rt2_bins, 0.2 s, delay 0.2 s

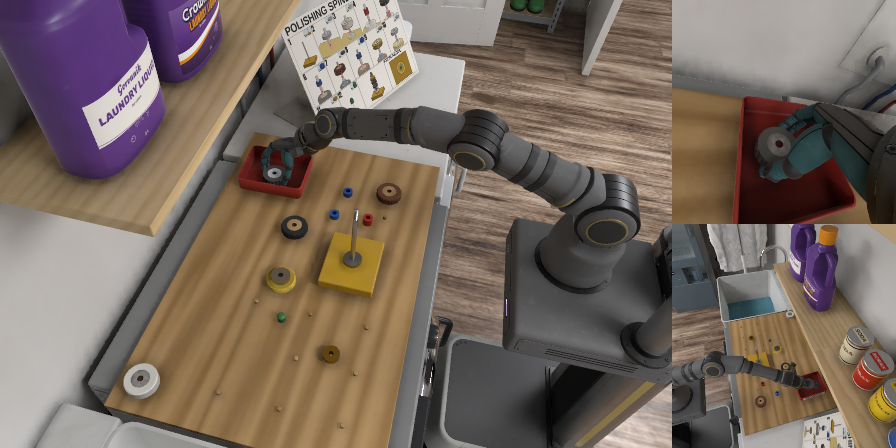R 721 -110 32, 21 33 -92, 84 -55 0, 52, tips 13 6 105, 20 71 105, 5 71 105. Base. Camera 400 723 902, 13 -63 -76, -97 -23 3

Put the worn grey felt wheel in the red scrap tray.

0 128 131 155 128 128 128 59 128 125 128 128 131 128 128 131 128 128 128 128
